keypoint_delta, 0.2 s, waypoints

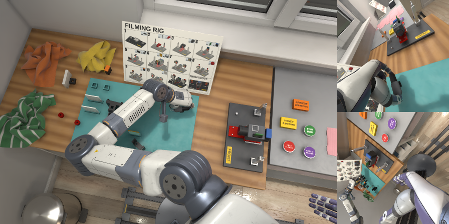R 494 861 -21, -94 -4 33, 4 97 24, 96, tips 15 -12 123, 21 106 124, 4 106 125, -13 107 122, -28 104 102. L 55 1032 357, 0 100 0, -99 0 -12, 39, tips 15 -10 124, 15 -82 125, 6 -45 63, -10 -42 56, -22 -42 51. Base. Camera 1139, 0 95 31, 100 0 0

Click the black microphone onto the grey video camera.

R500500500 L556487485515500502485500494t501479498i502520497m500500500r499499499l500500500 B500500500
